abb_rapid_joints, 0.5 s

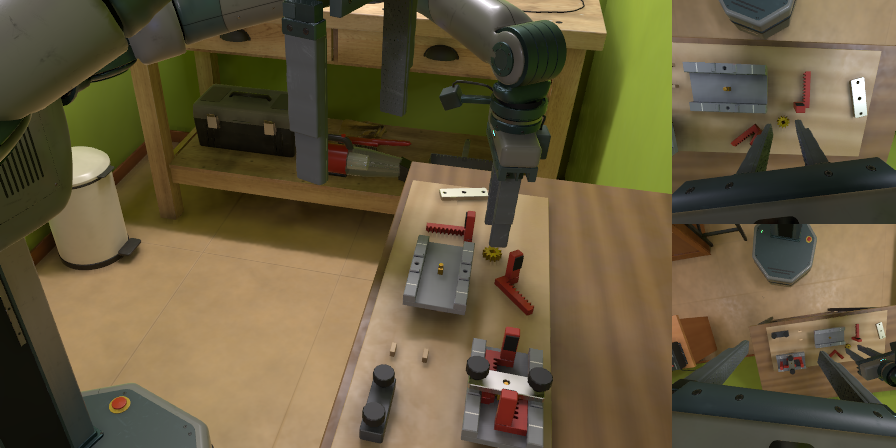R joints 112 -3 -71 62 102 -115 71, 596 89 351, 0 0 -100, 0 100 0, 128. L joints 106 53 -110 88 99 -83 60, 648 410 65, 0 0 -100, -46 89 0, 42. Torso joints 628. Base. Camera 836 -337 608, -42 69 -59, 85 52 -1
T_ROB_R: MoveAbsJ [111.8,-2.8,-70.8,61.7,102.0,-115.4,70.9], vmax, fine, tool0;
T_ROB_R: g_MoveTo 128.0;
T_ROB_L: MoveAbsJ [105.8,53.0,-109.7,88.4,99.4,-83.4,60.3], vmax, fine, tool0;
T_ROB_L: g_MoveTo 42.1;
Set_torso [628.0];
Set_base [0.0,0.0,0.0];

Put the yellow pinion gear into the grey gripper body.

T_ROB_L: MoveAbsJ [102.2,53.0,-109.8,88.4,97.3,-80.1,60.7], vmax, fine, tool0;
